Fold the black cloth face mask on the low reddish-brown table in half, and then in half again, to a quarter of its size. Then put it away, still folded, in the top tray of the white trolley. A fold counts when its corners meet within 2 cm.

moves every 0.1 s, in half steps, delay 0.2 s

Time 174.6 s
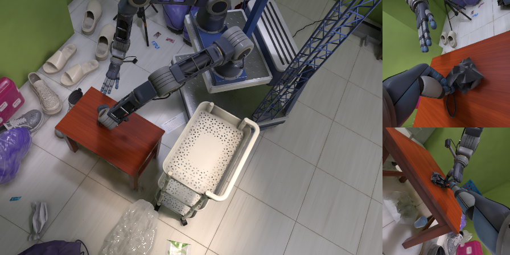C564 R454864470492596474471473408025t546587562i522621581m503629586r485622582e482748517 L448868425491600497535500406000t511465604i515458605m504461604r490462602e513765419

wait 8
L502496500
L504490501
L505482503
L505476503
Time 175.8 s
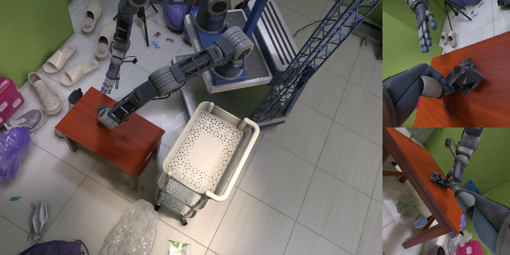C564 R454864470492596474471473408025t546587562i522621581m503629586r485622582e482748517 L448868425492600497535500406000t511465604i515458605m504461604r490462602e514764418

L506474501
L506476501
L504480501
L504486501
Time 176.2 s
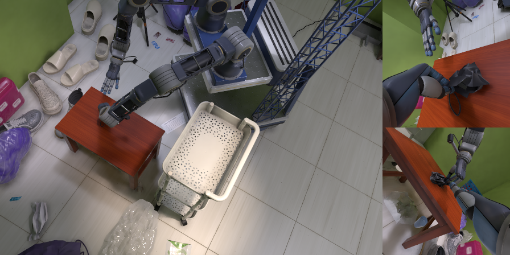C564 R454864469492596474471473408025t546587562i522621581m503629586r485622582e482748517 L449863426491600497535500406000t511465604i515458605m504461604r490462602e514758417

L502490500
hold
hold
hold
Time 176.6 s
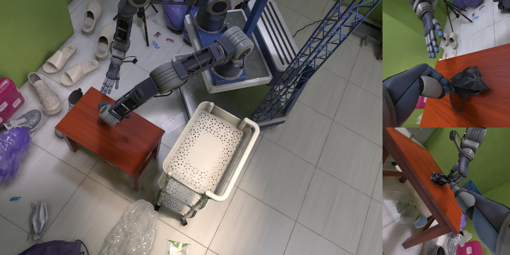C564 R454864469492596474471473408025t546587562i522621581m503629586r485622582e482748517 L450861426491600497535500406000t511465604i515458605m504461604r490462602e515756417

hold
hold
hold
hold
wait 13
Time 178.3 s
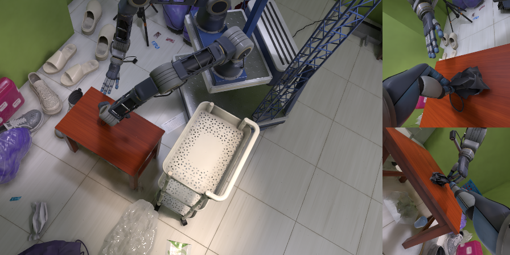C564 R454864469492596474471473408025t546587562i522621581m503629586r485622582e482748517 L450861426491600497535500406000t511465604i515458605m504461604r490462602e515756417

hold
hold
hold
hold
hold
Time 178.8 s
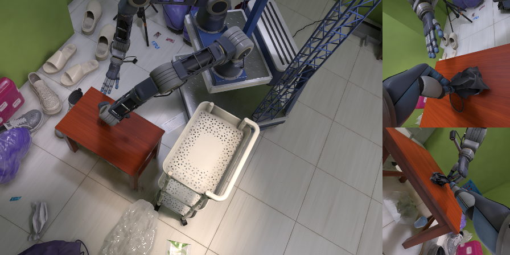C564 R454864469492596474471473408025t546587562i522621581m503629586r485622582e482748517 L450861426491600497535500406000t511465604i515458605m504461604r490462602e515756417

hold
hold
hold
hold
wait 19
